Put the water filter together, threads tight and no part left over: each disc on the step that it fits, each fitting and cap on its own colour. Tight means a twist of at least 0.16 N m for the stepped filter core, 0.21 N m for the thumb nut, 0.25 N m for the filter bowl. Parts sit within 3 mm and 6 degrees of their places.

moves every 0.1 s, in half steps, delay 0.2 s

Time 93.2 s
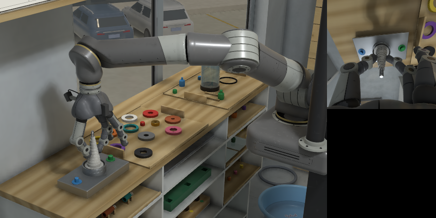C524 R451679591500600500571500571023t500476676i530594677m500522678r470596676e550606585

R500500500500576500500
R500500500500576500500
R500500500500576500500
R500500500500576500500
R500500500500576500500
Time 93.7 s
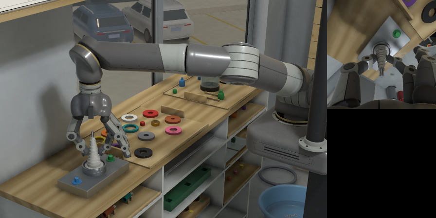C524 R452680590500600500600500504023t500476676i530594677m500522678r470596676e549613580

R500500500500570500500
R500500500500552500500
R500500500500536500500
R500500500500528500500
R500500502500528500500
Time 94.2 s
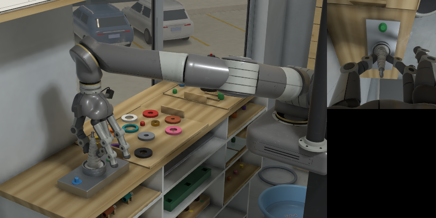C524 R452680590500600501583500445023t500476676i530594677m500522678r470596676e549620577

R500500502500530500500
R500500502500530500500
R500500502500528500500
R500500500500522500500
hold
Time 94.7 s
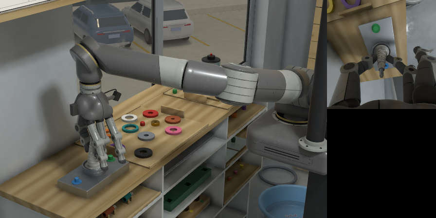C524 R452680590500600500564500423023t500476676i530594677m500522678r470596676e548625575

R500500500500502500500
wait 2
Rt500504499m500493498
Rt500501500m500499500
Rt500499500m500501500
Rt500497500m500503500
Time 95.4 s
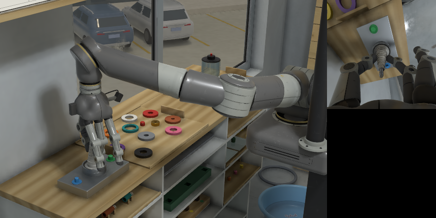C524 R452679590500600501558501419024t500475676i530594677m500523678r470596676e546633574

Rt500496500m500503500
hold
Ri500507497r500507497
Ri500517491r500517491
Ri500523486r500517490
Ri500520487r500512492
Ri500512491r500513490
